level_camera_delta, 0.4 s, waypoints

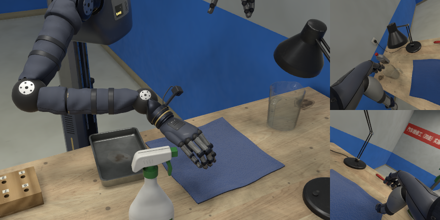R 99 634 816, 44 88 -19, 56 -44 -70, 63, tips 15 8 124, 21 85 126, 4 87 125, -12 87 122, -28 90 109. L 198 329 1150, 0 100 0, -95 0 32, 96, tips 15 12 123, 21 -106 124, 4 -106 125, -13 -107 122, -28 -104 102. Camera 1640, 0 51 86, 100 0 0

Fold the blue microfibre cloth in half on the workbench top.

R504528484513513525467t500517500i500480500m500481500r500481500l500481500 L500500500
